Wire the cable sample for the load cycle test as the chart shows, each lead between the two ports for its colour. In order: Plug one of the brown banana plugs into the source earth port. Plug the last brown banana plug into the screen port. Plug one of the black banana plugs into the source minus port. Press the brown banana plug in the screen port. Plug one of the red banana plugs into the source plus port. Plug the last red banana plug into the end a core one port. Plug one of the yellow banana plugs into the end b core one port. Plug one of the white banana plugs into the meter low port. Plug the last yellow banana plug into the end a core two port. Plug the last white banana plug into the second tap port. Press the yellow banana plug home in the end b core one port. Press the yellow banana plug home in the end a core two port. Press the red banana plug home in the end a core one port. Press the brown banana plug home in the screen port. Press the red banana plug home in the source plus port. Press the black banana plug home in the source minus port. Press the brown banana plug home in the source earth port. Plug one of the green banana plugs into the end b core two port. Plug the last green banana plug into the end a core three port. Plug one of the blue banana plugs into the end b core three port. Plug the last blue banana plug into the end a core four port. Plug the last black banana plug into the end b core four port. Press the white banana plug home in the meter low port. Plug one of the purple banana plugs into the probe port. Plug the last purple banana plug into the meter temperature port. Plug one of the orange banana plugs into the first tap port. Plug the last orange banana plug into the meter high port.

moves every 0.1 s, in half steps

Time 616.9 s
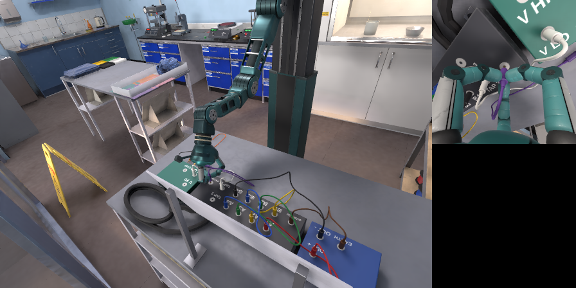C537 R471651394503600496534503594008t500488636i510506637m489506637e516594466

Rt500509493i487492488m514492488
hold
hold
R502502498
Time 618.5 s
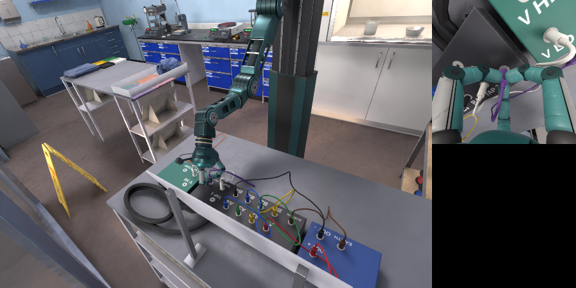C537 R471653394502600495534503594007t500488635i510506636m489506636e516594466

R502522500
R502520500
R504522502
hold
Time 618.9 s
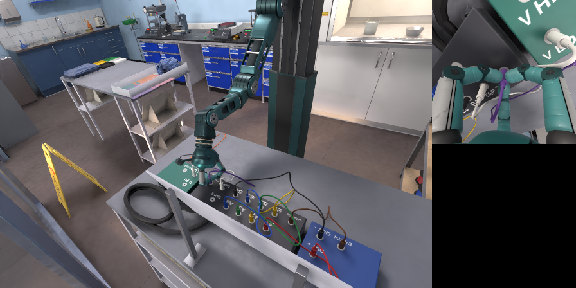C537 R471654394502600495534504594008t500488635i510506636m489506636e515593466

hold
R502518502
R502512502
R502504502
R500496502
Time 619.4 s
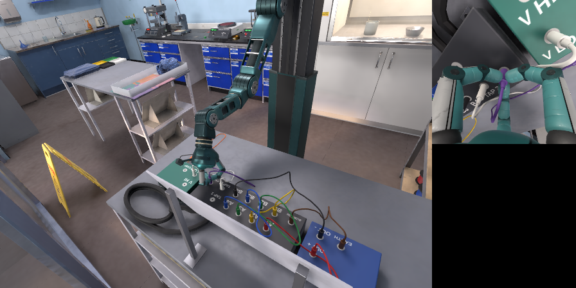C537 R471654394503600496534503594007t500488635i510506636m489506636e516594466

R500494502
Rt500512491i483490485m517490485
Rt500509494i487492489m514492489
hold
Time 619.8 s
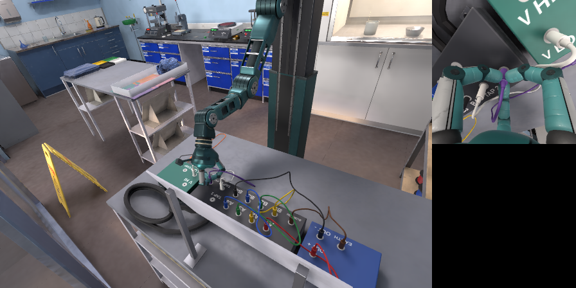C537 R471654394503600496534502594007t500488636i510506636m489506636e516594466

R500496500t500507495i489494491m511493491
R500498500t500503498i496498497m504498497
R500500500t500499500i501500500m499500500
Rt500498500
Rt500498500i502501500m499501500
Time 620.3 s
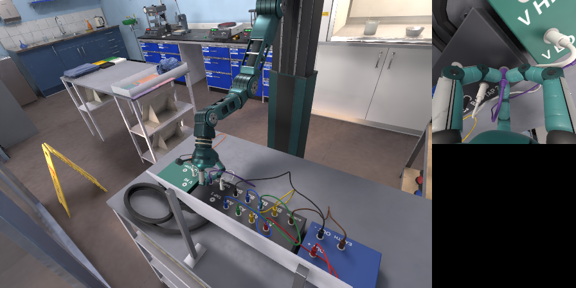C537 R471654394503600496534503594011t500486636i511506637m487507637e515594466

Rt500498500i502501500m498501500
Rt500495500i506503500m495503500
Rt500495500
hold
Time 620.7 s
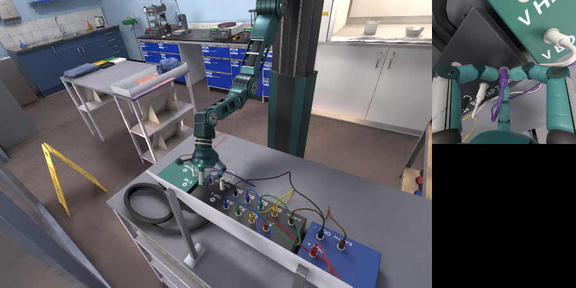C537 R471654394503600496534503594021t500481636i516509636m483510637e515594466

Ri503502500
hold
R500498500
R500484502
R502466502
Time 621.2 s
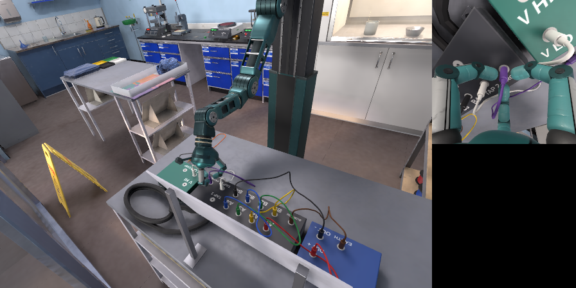C537 R471652395503600496534503594024t500481636i518510636m482510637e516594466

R501446508
R503432516
R502440528505494508500i499500500
R503456536513486517500
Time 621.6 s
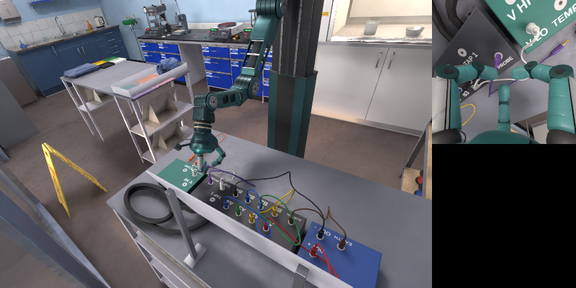C537 R472640398500600497533503594024t500480636i518510636m482510637e517596468

R505474544516482521500
R502484554518480523500
R499498564518480523500
R497508570518480523500
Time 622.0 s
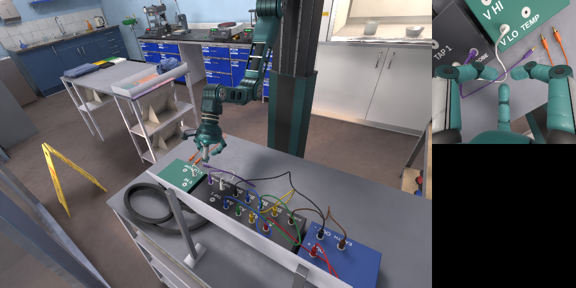C537 R471637412480598509518494598023t500480636i517510636m482510637e522601473

R494520574518482521500
R490528571517484517500
R487536567515486517500
R485542563515486517500
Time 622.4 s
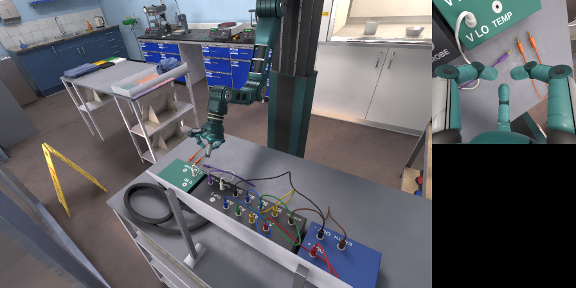C537 R469643427465592517507485599023t500480636i517510636m482510637e528607483

R484552555515486515500
R482560545515488513500
R484568529513490513500
R487572511507492509500
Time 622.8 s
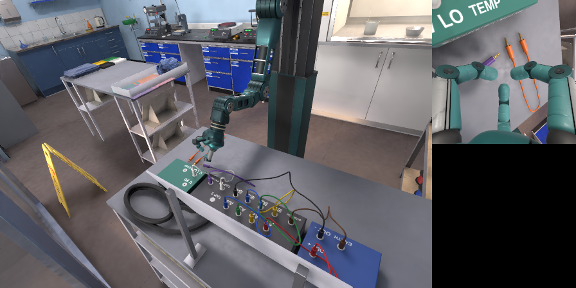C537 R465656435455586523501475597023t500480636i517510636m482510637e532611490

R492560497504494504500
R495542492
R499520492
hold
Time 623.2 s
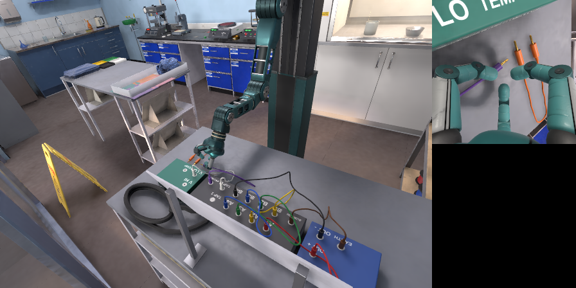C537 R464664434454586523499474597023t500480636i517510636m482510637e532611489

hold
hold
R498512494500504500500
R499522488500506500500
